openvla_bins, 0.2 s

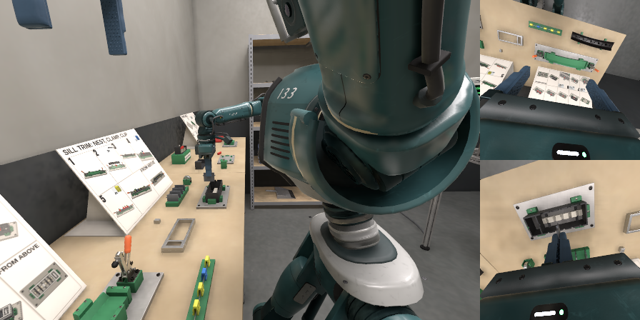R -122 51 876, 2 96 27, -3 27 -96, 2. L -162 -133 234, 2 96 27, -2 27 -96, 110. Base. Camera 386, -2 -96 -27

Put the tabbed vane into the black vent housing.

137 137 124 128 128 128 9 128 128 128 128 128 128 255 128 128 128
